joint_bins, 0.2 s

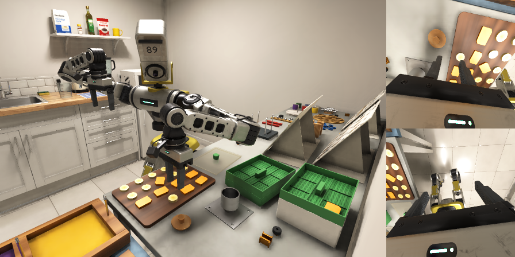R joints 122 38 -78 119 -52 103 -91, 281 -111 261, 0 0 -100, 0 -100 0, 110. L joints 66 72 -49 107 -92 110 17, 393 378 116, 0 1 -100, -24 -97 -1, 41. Torso joints 355. Base. Camera 809 716 486, -78 -51 -35, -55 83 0

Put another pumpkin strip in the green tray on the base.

128 128 128 129 128 127 128 255 141 107 108 127 125 124 149 96 129 128 128 128
